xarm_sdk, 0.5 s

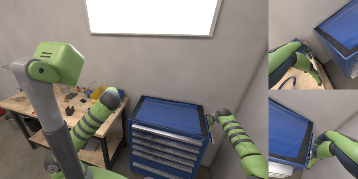R 659 -569 1062, 5 -1 -100, 98 -17 5, 51, tips 14 8 146, 23 74 144, 6 73 144. L 653 208 1047, 1 0 -100, -100 7 -1, 79, tips 15 6 144, 23 -88 144, 7 -88 144. Camera -174 -262 1761, 83 29 -48, 33 -94 -1
right.set_servo_cartesian([658.7, -569.4, 1061.6, 177.1, -0.1, 80.2])
right.set_gripper_position(364)
right.move_thumb(14.5, 7.8, 146.0)
right.move_index(23.1, 73.7, 143.7)
right.move_middle(5.9, 73.1, 143.6)
left.set_servo_cartesian([653.0, 208.1, 1047.0, -179.5, 0.1, -93.9])
left.set_gripper_position(571)
left.move_thumb(14.8, 6.1, 143.7)
left.move_index(23.1, -88.1, 143.9)
left.move_middle(6.6, -88.4, 143.8)

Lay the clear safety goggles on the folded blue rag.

right.set_servo_cartesian([634.7, -573.6, 1085.7, 176.2, -0.1, 80.2])
right.move_thumb(14.6, 8.4, 145.5)
right.move_index(23.1, 73.8, 143.7)
right.move_middle(6.0, 72.5, 143.6)
left.set_servo_cartesian([624.4, 342.9, 1056.9, -181.0, 0.1, -90.1])
left.set_gripper_position(572)
left.move_thumb(14.8, 6.7, 143.7)
left.move_index(23.1, -88.8, 144.1)
left.move_middle(6.5, -88.6, 143.9)
